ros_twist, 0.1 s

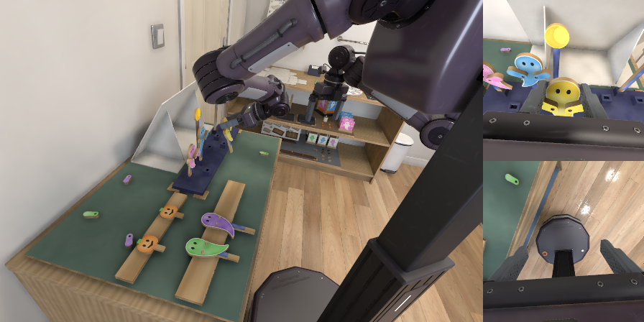R 375 -36 1040, 0 0 -100, 0 -100 0, 110. L 482 297 982, 47 72 -51, 84 -54 0, 51. Base. Camera -296 553 1383, 75 -33 -57, -33 -94 11

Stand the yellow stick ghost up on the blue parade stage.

right_twist: {linear: {x: 0.000, y: 0.000, z: 0.000}, angular: {x: 0.00, y: 0.00, z: 0.00}}
right_gripper: {position: 0.110}
left_twist: {linear: {x: 0.069, y: -0.036, z: 0.015}, angular: {x: 0.56, y: -0.39, z: 0.01}}
left_gripper: {position: 0.041}
cmd_vel: {linear: {x: 0.000, y: 0.000}, angular: {z: 0.00}}
